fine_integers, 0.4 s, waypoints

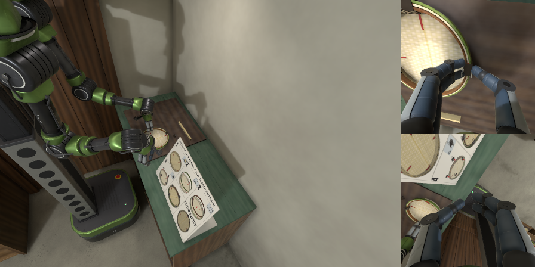R 352 -339 238, 0 -1 -100, -79 -61 0, 13, tips 0 -15 145, 12 15 147, -12 15 147. L 459 46 43, 0 -14 -99, -4 99 -14, 9, tips 0 13 144, 12 -13 146, -12 -12 146. Base. Camera 253 -890 1035, 38 56 -74, 88 -47 10
35211,-33867,23807,28113,-13903,13,1301,0,-1531,14514,1151,1500,14683,-1152,1460,14652,45911,4592,4330,-604,31318,-2176,929,0,1347,14388,1152,-1340,14553,-1152,-1244,14553,0,0,0

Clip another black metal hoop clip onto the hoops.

35172,-33850,23830,28114,-13904,11,1360,0,-1616,14600,1151,1469,14612,-1151,1452,14657,45892,4558,3478,-603,31316,-2176,0,0,-862,13380,1151,843,13467,-1151,988,13444,7,-2,0
